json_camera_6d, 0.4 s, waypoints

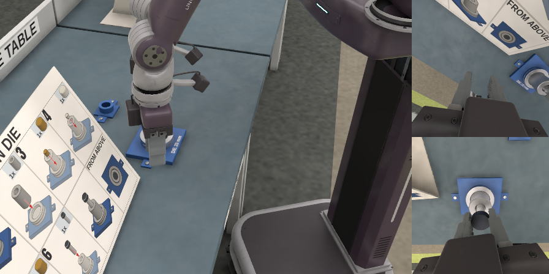R -111 -76 1120, -3 77 64, 6 -64 77, 31. L -93 27 950, -3 77 64, -25 -62 74, 32. Base. Camera 781, 3 -77 -64
{"right": {"position": [-0.111, -0.076, 1.120], "rotation": [-0.998, -0.062, 0.027, 0.060, -0.636, 0.769], "gripper": 0.031}, "left": {"position": [-0.093, 0.027, 0.950], "rotation": [-0.968, 0.136, -0.212, -0.250, -0.624, 0.740], "gripper": 0.032}, "base": [0.000, 0.000, 0.000]}

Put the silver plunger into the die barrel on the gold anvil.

{"right": {"position": [-0.110, -0.078, 1.118], "rotation": [-0.998, -0.059, 0.029, 0.059, -0.637, 0.769], "gripper": 0.056}, "left": {"position": [-0.093, 0.027, 0.950], "rotation": [-0.968, 0.140, -0.207, -0.249, -0.624, 0.741], "gripper": 0.032}, "base": [0.000, 0.000, 0.001]}
